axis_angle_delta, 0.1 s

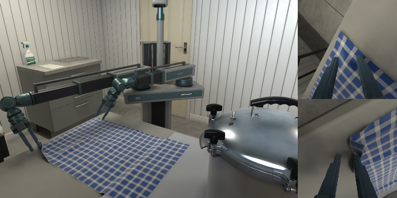R 583 -771 33, 31 43 -85, -31 89 34, 25. L 296 -471 35, -10 -53 -84, 5 84 -53, 35. Camera 1536 -403 597, -92 18 -35, 20 98 -1

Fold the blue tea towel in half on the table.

right position: 0.1 0.0 1.7; rotation: -0.96 0.23 -0.18 0.1
left position: 0.0 0.0 1.7; rotation: 0.98 -0.20 -0.08 0.1
